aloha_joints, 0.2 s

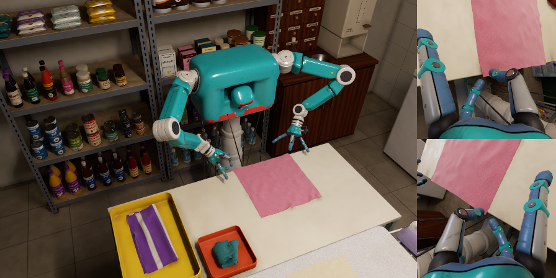R joints 76 49 -137 132 144 46 108, 278 -139 37, 35 63 -69, -29 -63 -72, 16, tips 0 -15 123, 92 0 112, 0 15 123, -93 0 111. L joints 60 70 -127 135 -38 -44 -76, 275 227 34, 50 -50 -71, 50 -51 71, 16, tips 0 15 123, 96 0 109, 0 -15 123, -96 0 108. Torso joints 524. Base. Camera 1444 -677 1307, -72 26 -64, 36 93 -2
[1.052, 1.219, -2.222, 2.357, -0.660, -0.765, -1.330, 0.13, 0.000, 0.015, 0.123, 0.096, 0.000, 0.109, 0.000, -0.015, 0.123, -0.096, 0.000, 0.108, 1.329, 0.853, -2.388, 2.300, 2.514, 0.795, 1.878, 0.13, 0.000, -0.015, 0.123, 0.092, 0.000, 0.112, 0.000, 0.015, 0.123, -0.093, 0.000, 0.111, 0.524, 0.000, 0.000, 0.000]

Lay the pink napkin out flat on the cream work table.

[1.027, 1.295, -2.214, 2.399, -0.688, -0.737, -1.358, 0.13, 0.000, 0.015, 0.123, 0.096, 0.000, 0.109, 0.000, -0.014, 0.124, -0.096, 0.000, 0.108, 1.302, 0.932, -2.373, 2.353, 2.509, 0.778, 1.811, 0.13, 0.000, -0.015, 0.124, 0.095, 0.000, 0.109, 0.000, 0.014, 0.123, -0.096, 0.000, 0.108, 0.525, 0.000, 0.000, 0.000]
